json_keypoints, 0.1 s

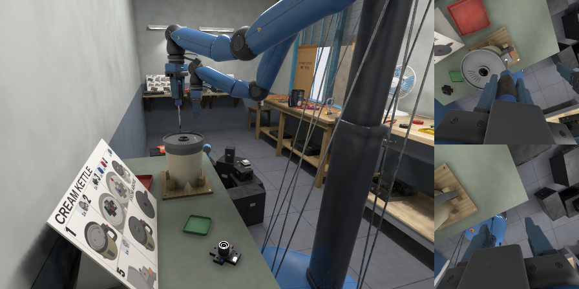R 455 -420 243, 0 0 -100, -14 -99 0, 65. L 535 -234 371, 0 0 -100, -51 -86 0, 33. Base. Camera 480 739 507, -10 -93 -35, -99 11 1
{"right": {"points": [455.4, -420.8, 363.4, 460.8, -377.9, 243.6, 449.0, -462.5, 243.2]}, "left": {"points": [535.0, -233.3, 490.8, 521.8, -256.7, 370.9, 548.8, -210.9, 370.8]}, "base": [0.0, 0.0, 0.000]}

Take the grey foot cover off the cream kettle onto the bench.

{"right": {"points": [455.1, -420.7, 363.2, 460.4, -377.8, 243.4, 448.7, -462.4, 243.0]}, "left": {"points": [534.3, -232.9, 496.9, 529.4, -242.0, 376.9, 539.7, -224.5, 376.9]}}
